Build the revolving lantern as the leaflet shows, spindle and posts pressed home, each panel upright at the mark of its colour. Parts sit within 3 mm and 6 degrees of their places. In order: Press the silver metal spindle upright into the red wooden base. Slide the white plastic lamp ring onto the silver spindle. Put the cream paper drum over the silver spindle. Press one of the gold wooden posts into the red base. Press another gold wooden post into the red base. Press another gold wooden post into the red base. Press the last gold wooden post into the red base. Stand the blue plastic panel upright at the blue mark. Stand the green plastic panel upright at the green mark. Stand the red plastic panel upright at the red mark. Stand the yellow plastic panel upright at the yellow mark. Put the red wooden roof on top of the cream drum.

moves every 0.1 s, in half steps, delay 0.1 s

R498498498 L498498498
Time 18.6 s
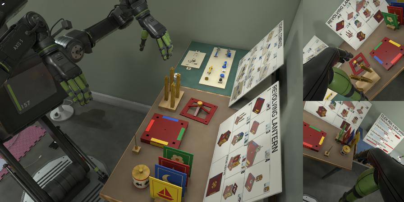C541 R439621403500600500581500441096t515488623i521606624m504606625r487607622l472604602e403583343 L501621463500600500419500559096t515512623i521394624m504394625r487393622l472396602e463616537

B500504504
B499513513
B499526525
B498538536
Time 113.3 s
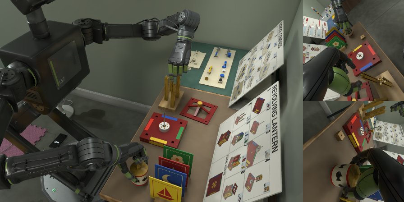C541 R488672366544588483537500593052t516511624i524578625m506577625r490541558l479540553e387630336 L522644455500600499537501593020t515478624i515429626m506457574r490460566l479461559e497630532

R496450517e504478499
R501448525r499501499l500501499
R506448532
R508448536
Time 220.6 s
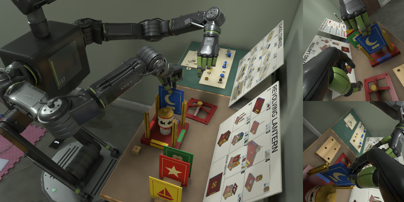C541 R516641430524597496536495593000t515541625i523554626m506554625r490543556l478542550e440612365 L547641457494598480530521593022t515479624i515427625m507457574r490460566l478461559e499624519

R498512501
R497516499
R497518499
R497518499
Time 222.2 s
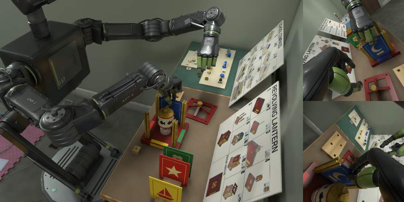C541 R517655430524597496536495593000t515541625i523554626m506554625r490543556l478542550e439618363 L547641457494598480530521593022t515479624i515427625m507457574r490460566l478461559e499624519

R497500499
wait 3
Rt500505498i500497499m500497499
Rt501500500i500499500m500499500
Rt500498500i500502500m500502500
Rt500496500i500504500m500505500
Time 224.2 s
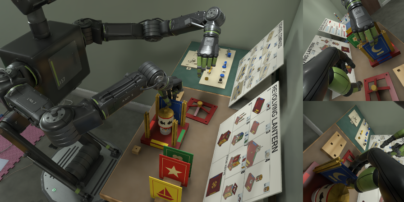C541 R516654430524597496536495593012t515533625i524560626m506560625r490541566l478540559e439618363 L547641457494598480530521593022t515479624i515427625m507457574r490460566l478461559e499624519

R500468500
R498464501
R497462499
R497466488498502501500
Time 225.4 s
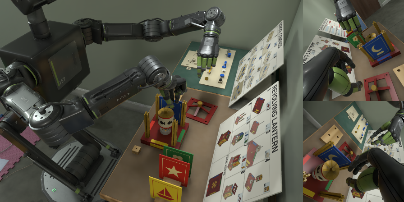C541 R517643412522597492537499593013t515533625i524561626m506561625r490540566l478540559e436613360 L547641457494598480530521593022t515479624i515427625m507457574r490460566l478461559e499624519

R502498452
R505498448
R502498450
R500498452
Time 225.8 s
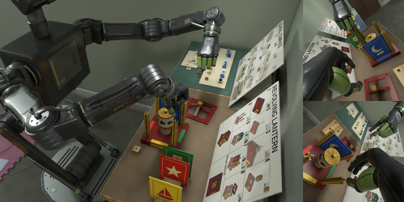C541 R519643401522597492537499593013t515533625i524561626m506561625r490540566l478540559e434614358 L547641457494598480530521593022t515479624i515427625m507457574r490460566l478461559e499624519

R501498454
R502498456e497496497
R501498454
R502502452497500499500
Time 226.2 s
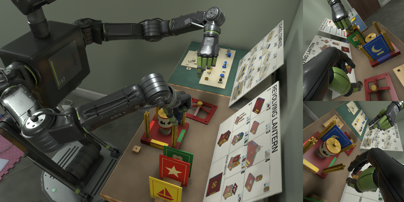C541 R519643391522597492537499593013t515533625i524561626m506561625r490540566l478540559e432615356 L547641457494598480530521593022t515479624i515427625m507457574r490460566l478461559e499624519

R502508450
R499512449
R495516450
R496518458
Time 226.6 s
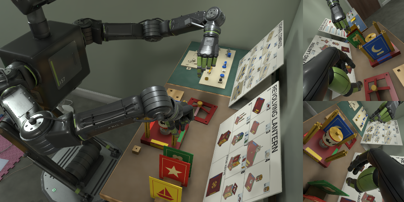C541 R520645380523597491537500593013t515533625i524561626m506561625r490540566l478540559e431616355 L547641457494598480530521593022t515479624i515427625m507457574r490460566l478461559e499624519

R498518468
R498522479
R497528486500500500500
R496528491
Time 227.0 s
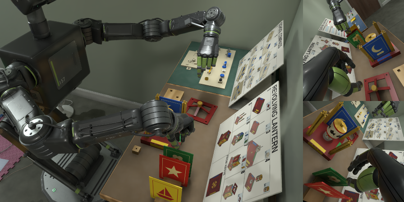C541 R520650374523597491537500593013t515533625i524561626m506561625r490540566l478540559e430618354 L547641457494598480530521593022t515479624i515427625m507457574r490460566l478461559e499624519

R498524494
R499514498
R498506501
hold
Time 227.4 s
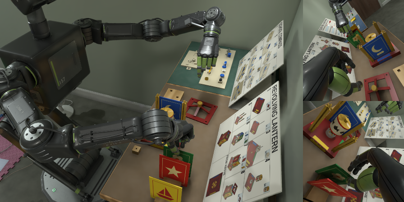C541 R520655373523597491537500593013t515533625i524561626m506561625r490540566l478540559e430621353 L547641457494598480530521593022t515479624i515427625m507457574r490460566l478461559e499624519

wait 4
R499498503
hold
hold
hold
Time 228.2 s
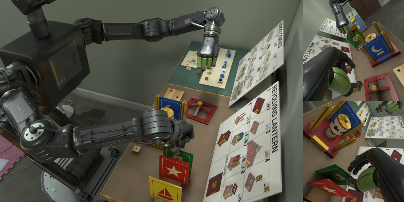C541 R520655373523597491537500593013t515533625i524561626m506561625r490540566l478540559e430622353 L547641457494598480530521593022t515479624i515427625m507457574r490460566l478461559e499624519

R498500501
R497504499
R497508499
R496508500e500500500
R496508501e500500500
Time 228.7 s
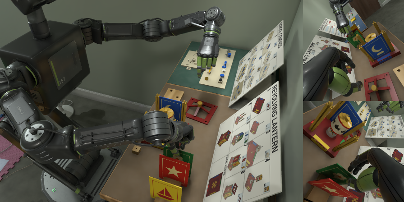C541 R520657373522597491537500593013t515533625i524561626m506561625r490540566l478540559e430622353 L547641457494598480530521593022t515479624i515427625m507457574r490460566l478461559e499624519

R498506501e501502502
R499508503e503506503
R499504503e503504503
R499502503e504502505
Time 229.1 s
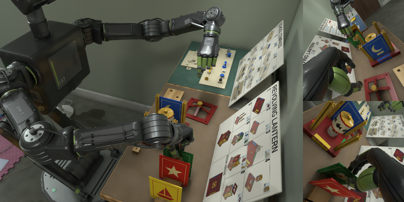C541 R520659373522597491537500593013t515533625i524561626m506561625r490540566l478540559e429623353 L547641457494598480530521593022t515479624i515427625m507457574r490460566l478461559e499624519

hold
hold
Rt500506500i500494500m500495500
hold
Rt500507500i500494500m500495500
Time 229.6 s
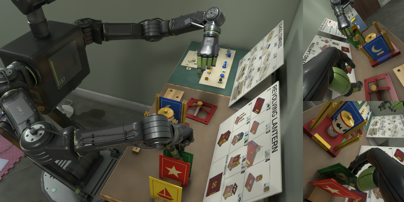C541 R520659373522597491537500593009t515535625i524559626m506559625r490540566l478540559e429623353 L547641457494598480530521593022t515479624i515427625m507457574r490460566l478461559e499624519

Rt500506500i500493500m500495500
Rm500495500
Rt500502499i500497499m500497500
Rt500507497i499496498m500499499
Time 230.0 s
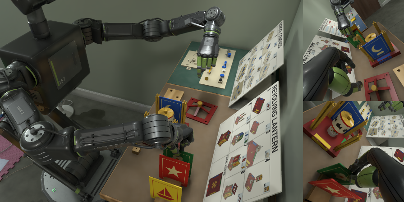C541 R520659373523597491537500593000t515539626i524553627m506554626r490540566l478540559e429623353 L547641457494598480530521593022t515479624i515427625m507457574r490460566l478461559e499624519

Rt501513495i498496498m500498498r500500497l501500498
Rt502517494i499496498m500497497
Rl501501497
R498496501t502515495i499496498m499497498r500500497
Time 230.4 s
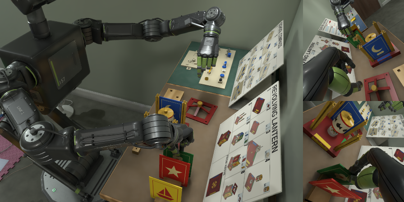C541 R520659373522597491537500593000t515539625i524552626m507553624r490540563l479540558e429623353 L547641457494598480530521593022t515479624i515427625m507457574r490460566l478461559e499624519

R496494501t502514495i499496498l500500498
R496492501i499496498r500500497l500500498
R496490500
R498486501i499496498m500498499r500500497l500501498
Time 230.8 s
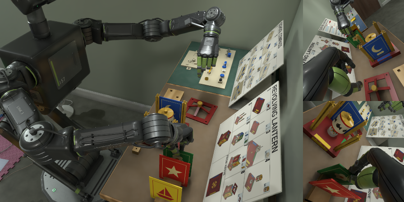C541 R520658373522597491537500593000t515539625i524551626m506553624r490540560l479540555e429623353 L547641457494598480530521593022t515479624i515427625m507457574r490460566l478461559e499624519

R498480501
R499478503
R499478503i499496498r499501498l500501498
R496480501
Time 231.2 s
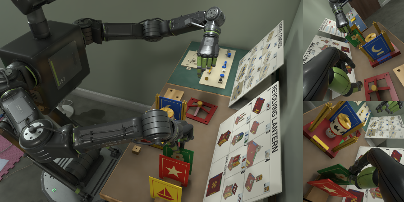C541 R520655373523597491537500593000t515539625i524552626m506553624r491540558l479541553e430621353 L547641457494598480530521593022t515479624i515427625m507457574r490460566l478461559e499624519

R496478500
R497480499i499497498m500496498r500501499l500500499
R498482501
R496488501
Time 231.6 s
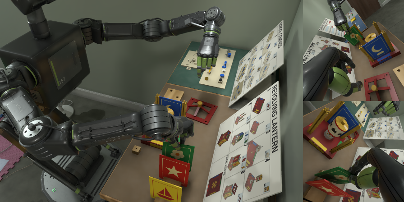C541 R520651373523597491537500593000t514540625i524550626m506554625r490541556l478542551e430619354 L547641457494598480530521593022t515479624i515427625m507457574r490460566l478461559e499624519

Rr500502499
hold
R498498501
hold
R498490501
R496480501502502499500
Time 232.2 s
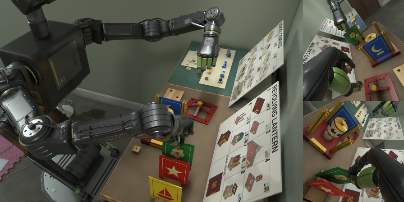C541 R519650373523597491537500593000t514540625i524551626m506554625r490543556l478542551e430619354 L547641457494598480530521593022t515479624i515427625m507457574r490460566l478461559e499624519

R496470501
R496462500503504497500
R496452500503506497500
R494448500504508499500t504515495i499497498m499496499e496476501
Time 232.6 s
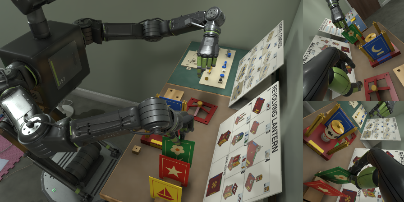C541 R519645373523597492539498592000t514540625i524551626m506554625r490543556l478542551e430617354 L547641457494598480530521593022t515479624i515427625m507457574r490460566l478461559e499624519

R496448500504512499500e494470500
R496452500504512499500
R496454501503512497500
R497458503503514497500
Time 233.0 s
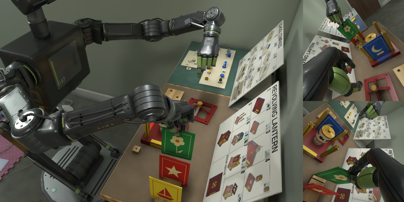C541 R519634373524597493546495589000t515540625i524551626m506554625r490543556l478542551e428611353 L547640457494598480530521593022t515479624i515427625m507457574r490460566l478461559e499624519

R497460503502516499500
R498462505502516499500
R500468504500518500500
R499472507500520500500
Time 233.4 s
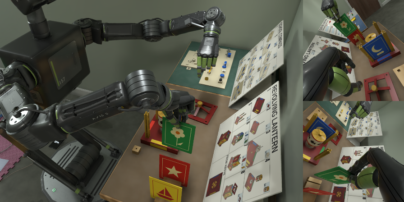C541 R519626373524597492555493583000t515540625i524551626m506554625r490543556l478542551e427608353 L547641457494598480530521593022t515479624i515427625m507457574r490460566l478461559e499624519

R500474515500522500500
R499474520500526500500
R501474523499528498500
R501478525499528498500
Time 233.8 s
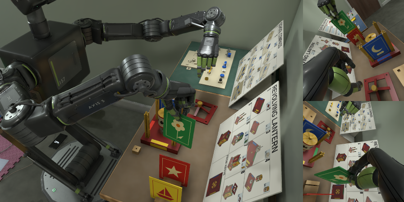C541 R519620376522597488568493573000t515540625i524551626m506554625r490543556l478542551e426604353 L547641457494598480530521593022t515479624i515427625m507457574r490460566l478461559e499624519

R503482525500528500500
R503486523500528500500e499476509
R503490523500526500500e497474510
R501494523500526500500e502480510
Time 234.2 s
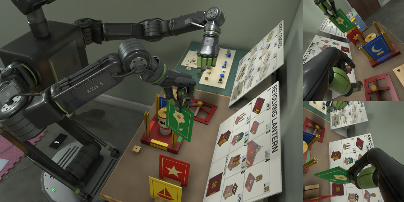C541 R520617381520597484582493556000t515540625i524551626m506554625r490543556l478542551e425599354 L547641457494598480530521593022t515479624i515427625m507457574r490460566l478461559e499624519

R501494525500526500500
R501494525500526500500
R501494523499526498500
R501494523499526498500
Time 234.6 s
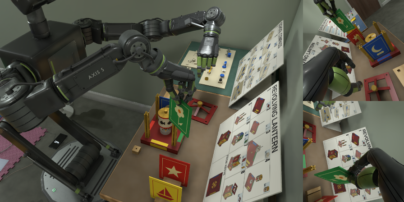C541 R521616386516597480592493539000t515540625i524551626m506554625r490543556l478542551e426595356 L547641457494598480530521593022t515479624i515427625m507457574r490460566l478461559e499624519

R501494523500524500500
R501494523500526500500
R501496525500526500500
R500496526500526500500
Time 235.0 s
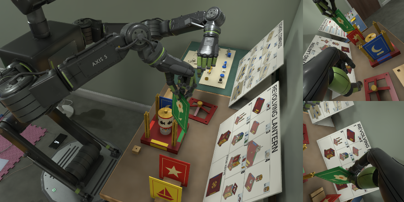C541 R521615390512597477597493521000t515540625i524551626m506554625r490543556l478542551e428591360 L547641457494598480530521593022t515479624i515427625m507457574r490460566l478461559e499624519

R499496524500526500500
R501498525500526500500
R503498525500526500500e519480536
R503500523500526500500
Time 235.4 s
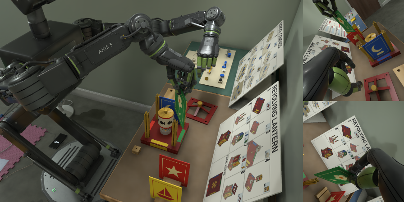C541 R522615396507597476600493502000t515540625i524551626m506554625r490543556l478542551e431588366 L547641457494598480530521593022t515479624i515427625m507457574r490460566l478461559e499624519

R501498523500526500500
R501496525500526500500
R501496525499526498500
R503500523497526499500
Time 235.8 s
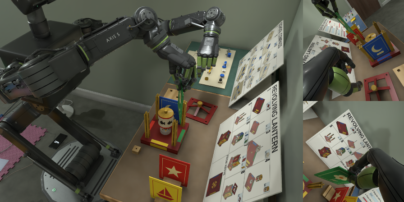C541 R522615401502597475598493482000t515540625i524551626m506554625r490543556l478542551e435584374 L547641457494598480530521593022t515479624i515427625m507457574r490460566l478461559e499624519

R503500523498526501500
R503500523500526500500
R501500525500526500500
R500502526500524500500
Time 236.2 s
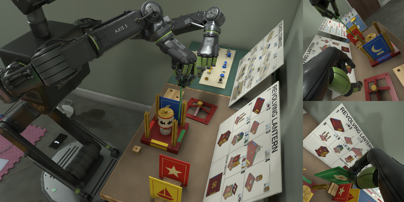C541 R524616406498597474593492463000t515540625i524551626m506554625r490543556l478542551e440583383 L547641457494598480530521593022t515479624i515427625m507457574r490460566l478461559e499624519

R500504522500520500500
R500506517500516500500
R499508513500512500500
R497510510500508500500
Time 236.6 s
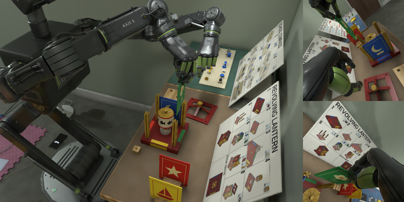C541 R524617411493597475586493449000t515540625i524551626m506554625r490543556l478542551e443583391 L547641457494598480530521593022t515479624i515427625m507457574r490460566l478461559e499624519

R497506503
hold
R497498499
hold
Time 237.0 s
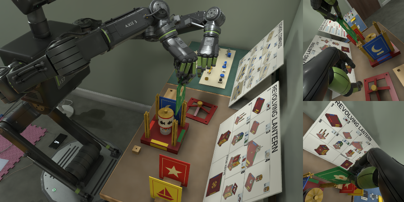C541 R524618413492597475584493446000t515540625i524551626m506554625r490543556l478542551e444583393 L547641457494598480530521593022t515479624i515427625m507457574r490460566l478461559e499624519

hold
R497500499
Re497496503
R497502497
R497504497
R497506497497500499500
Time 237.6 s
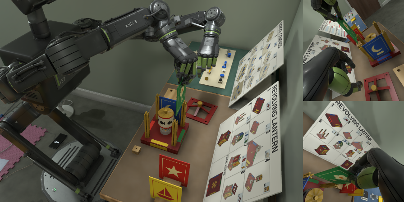C541 R524619413493597475584493446000t515540625i524551626m506554625r490543556l478542551e444583393 L547641457493598480530521593022t515479624i515427625m507457574r490460566l478461559e499624519

R497506497
R496508500
R496508500
R497506499
